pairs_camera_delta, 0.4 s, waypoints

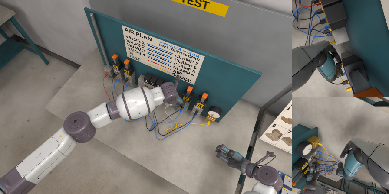R 365 258 952, -76 -55 36, 6 48 87, 8, tips 24 38 133, 26 78 135, 9 54 93. L 228 57 1114, 79 38 48, 55 -12 -83, 0, tips 21 -46 133, 27 -71 136, 9 -56 79. Base. Camera 1949, -3 -47 -88

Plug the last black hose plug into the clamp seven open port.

R: position x=+1 y=+0 z=+2 rotation rx=+0.2 ry=-0.5 rz=+0.2 grip=-1 thumb thumb_x=+0 thumb_y=+0 thumb_z=+0 index index_x=+0 index_y=+1 index_z=+0 middle middle_x=+0 middle_y=+0 middle_z=+0 | L: position x=-2 y=+0 z=-1 rotation rx=+0.4 ry=+0.4 rz=+0.3 thumb thumb_x=+6 thumb_y=-19 thumb_z=-11 index index_x=+4 index_y=+22 index_z=-15 middle middle_x=+0 middle_y=+0 middle_z=+0 | base forward=+0 left=+0 turn_left=+0.0
